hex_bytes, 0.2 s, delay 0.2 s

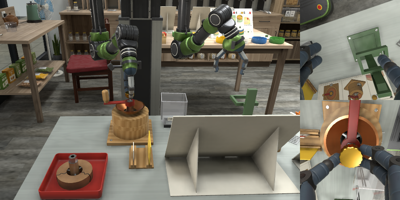R -74 422 956, 0 100 0, -19 0 98, 26, tips 0 -21 145, 12 23 147, -12 21 146. L 356 357 1078, -1 100 0, 94 1 -35, 92, tips 0 55 146, 12 -54 147, -12 -54 147. Base. Camera 1356, 1 43 90, 100 -1 0

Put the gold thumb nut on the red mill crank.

7FB80780E800800800E7E800800800800800800800800800800800800800800800456800800800800800800800800800800800800
